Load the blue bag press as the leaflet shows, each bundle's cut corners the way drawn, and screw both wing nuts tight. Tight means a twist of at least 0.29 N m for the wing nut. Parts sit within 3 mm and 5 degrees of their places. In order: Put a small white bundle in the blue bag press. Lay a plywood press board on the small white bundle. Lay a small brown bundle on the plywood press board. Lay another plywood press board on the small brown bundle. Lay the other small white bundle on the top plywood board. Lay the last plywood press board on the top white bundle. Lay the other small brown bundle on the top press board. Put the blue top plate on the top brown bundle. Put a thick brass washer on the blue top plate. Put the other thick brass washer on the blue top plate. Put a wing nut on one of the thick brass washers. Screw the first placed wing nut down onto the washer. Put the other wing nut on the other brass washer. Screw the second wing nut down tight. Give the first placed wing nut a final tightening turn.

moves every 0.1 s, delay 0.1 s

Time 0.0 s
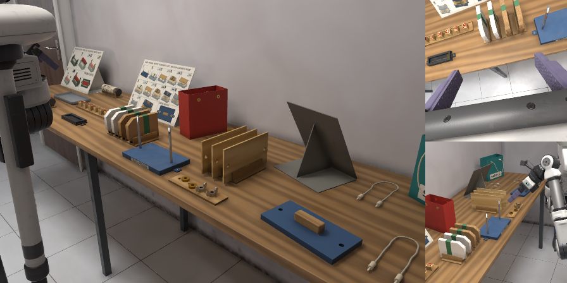C522 R356549556542572555571512431110e284585528

hold
B496500500
B485501500
B471501501
B458501502
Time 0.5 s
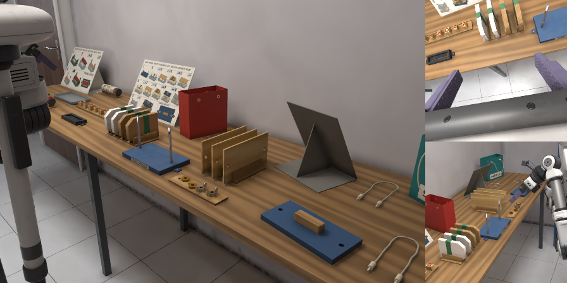C522 R353550551542573555571511431110e281585523

B447502502
B441502501
B439502501
B440502502
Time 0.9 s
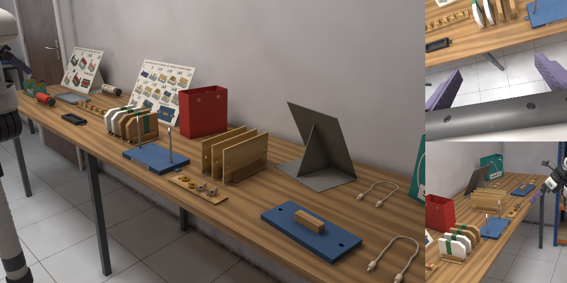C522 R339549530542572555571512431110e268585502

B445502502
B455502501
B467502501
B481501501
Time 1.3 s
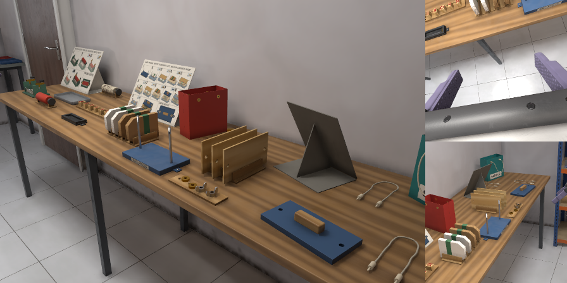C522 R328549513541572555572512431110e257585485

hold
hold
hold
hold
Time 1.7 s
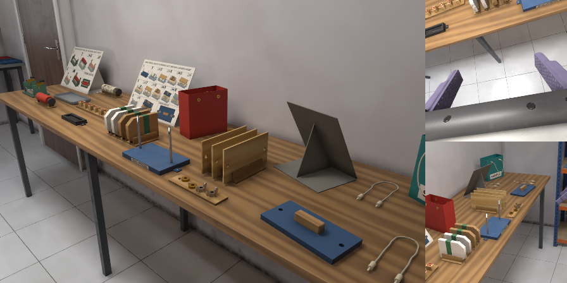C522 R327550512541572555572512431110e256585483

hold
hold
hold
R501501503498497498500e495498491
R503502506496493496460e490493481
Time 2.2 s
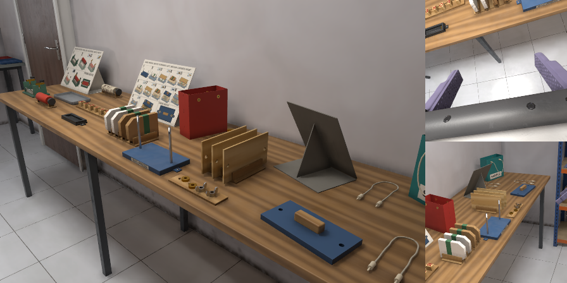C522 R327549512541572555572511432110e255585482

R506505511493487492460e487487471
R508507516489482488460e486482466
R510509522486478486460e489479473
R512510525485475484460e495480487
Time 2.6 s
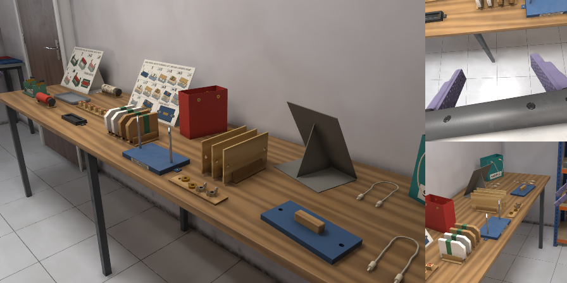C522 R330552518539574554585493448085e250577470

R513510526485473483460e500484500
R514510527485472483500e502484506
R515510527485472483500e503483508
R516510527486472483500e505482510
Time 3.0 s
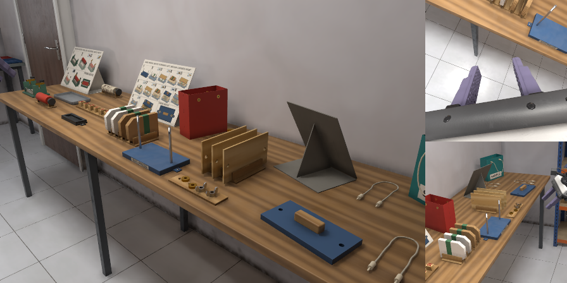C522 R335557529536577552593463490038e251569471

R518510528486472483500e506484514
R519510529486472483500e510489523
R520510529486472483500
R521510529486472483500
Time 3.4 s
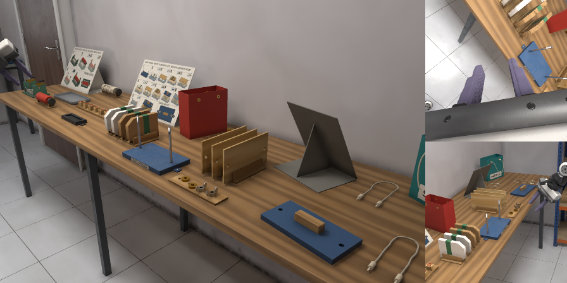C522 R343561541534579551575445535038e254564480

R522511529486471483500
R523511529485471483500
R523511530485471484500e517485524
R524512530485471484500
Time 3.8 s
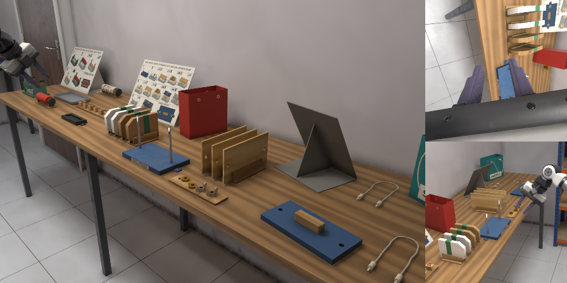C522 R352566554533581548537442573038e261558490

R523512529486471484500
R523512529485471484500
R522512529485471484500e520494523
R520512528485471485500
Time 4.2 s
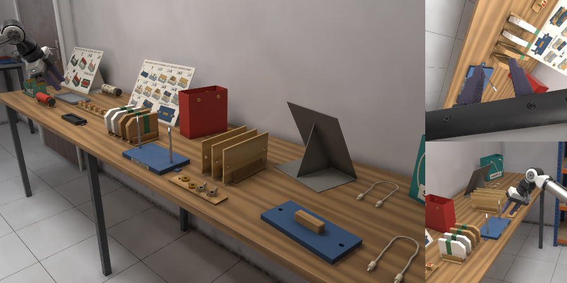C522 R362571566533584544489457590038e269555501

R516512528485472485500
R514511527486473484500
R510510525487475485500e514503514
R507507522488478488500
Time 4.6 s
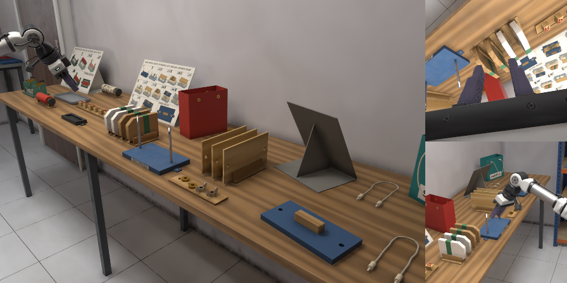C522 R369576578535585540446484582038e276557509

R505504516492484491500
R503503509495491494500
R500502504498496497500
hold
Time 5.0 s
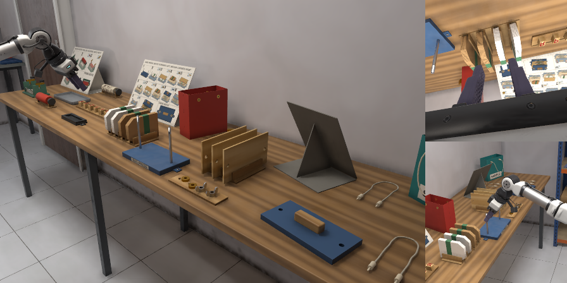C522 R370578584537585537429500571038e279558511

R500500500
hold
hold
hold
R505504505
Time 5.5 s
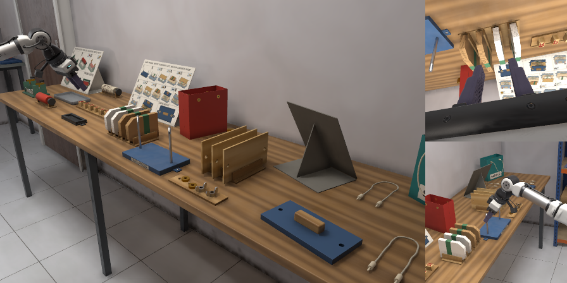C522 R370578584537585538429500570038e279558511

R510510511
R518518519
R524523525e524507519
R529526529e529508521
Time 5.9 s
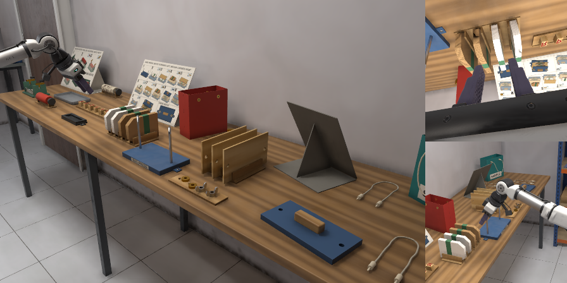C522 R377585592537585538429500570038e285561517

R529527531e531510521
R529528530500500500500e533510520
R527526528
R521520522
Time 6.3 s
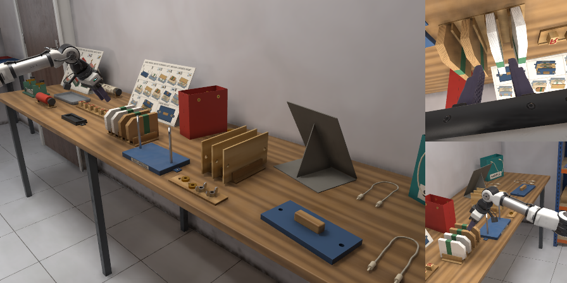C522 R389596604537585537429500571038e299565525

R514513514
R506506507
hold
hold
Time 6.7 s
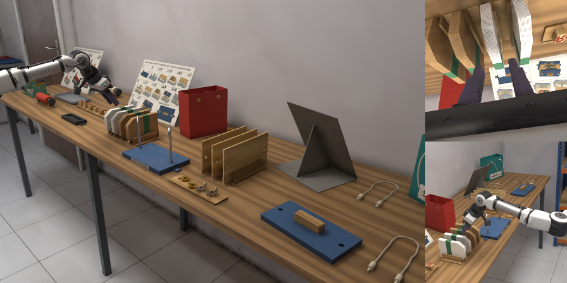C522 R393600608537585538429500571038e303567527

R500500500
R503501502
R515505513
R528509524501500501500
R531516525501500502500e542502512
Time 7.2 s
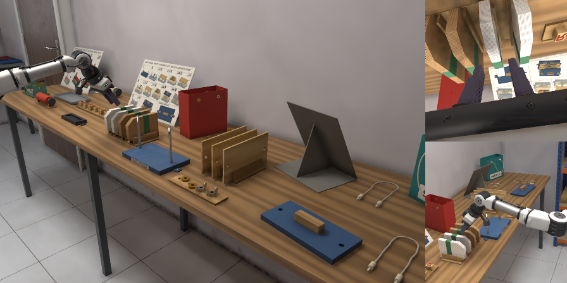C522 R397601612537585538429500571038e312568530

R524520521e535504509
R512521513
R504523505
R498519500
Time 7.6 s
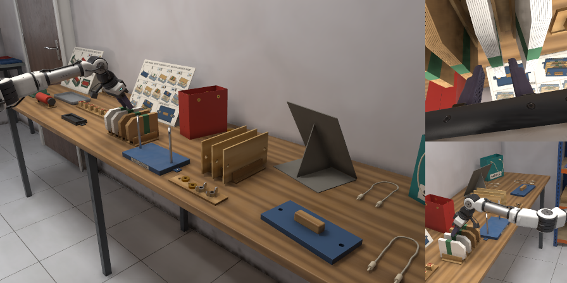C522 R405609619536585538429498571038e321571533

R496513497500500499500
R497506497
hold
hold
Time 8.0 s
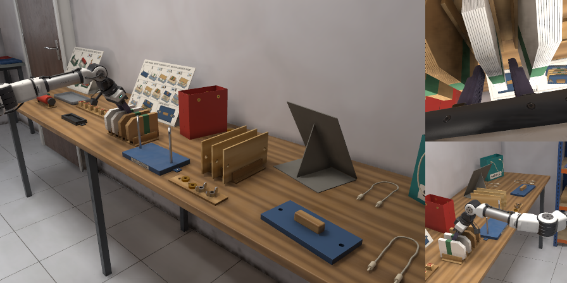C522 R404614619537585538429499571038e319574532

R500500500500500500463
hold
hold
hold
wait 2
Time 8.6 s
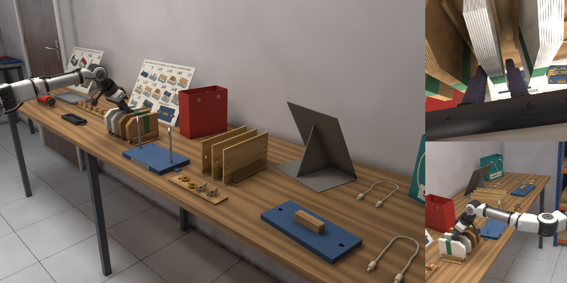C522 R404614618537585538429499571020e319574532

hold
hold
R500495500
R500489500
R499478500
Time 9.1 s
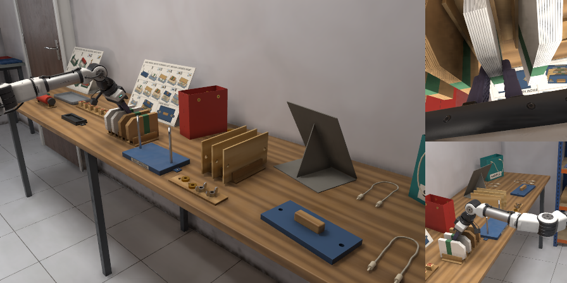C522 R404612619537585538429499571020e319573532

R499469498502501500500e498483499
R497461494507504499500e487481497
R494458489511507498500e473484492
R490458483517510497500
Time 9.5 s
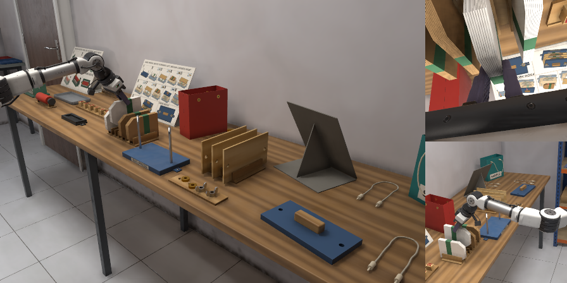C522 R403597616540581544433493574020e313566531

R490460478522512496500
R494465473524514495500
R500471468524515495500e458507481
R509479463525516495500
